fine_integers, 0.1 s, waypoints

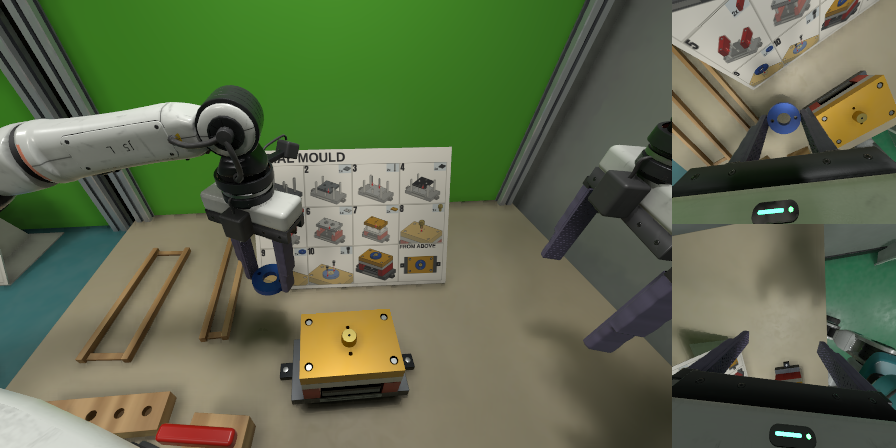R 461 -171 221, 0 0 -100, -99 -16 0, 128. L 382 247 146, 0 0 -100, -1 -100 0, 60. Base. Camera 149 32 508, 71 29 -64, 38 -93 0
46078,-17052,22070,23965,-20308,-18,12800,38152,24714,14550,-31372,93,-33,5964,0,0,0

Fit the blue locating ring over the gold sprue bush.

46097,-17082,22032,23969,-20311,-25,12800,36659,18108,15115,-30501,7426,-4,4962,-73,1,-1
